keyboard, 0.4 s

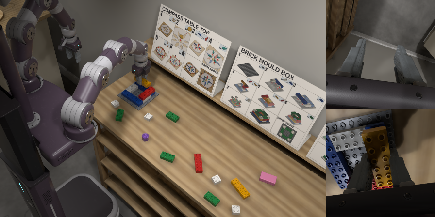R -84 1382 1428, 1 100 3, 66 -3 75, 31. L -449 1317 1524, 0 100 -1, -85 0 53, 48. Base. Camera 1448, 2 75 66, 100 -2 0

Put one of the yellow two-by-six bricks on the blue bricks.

R> f9 x10
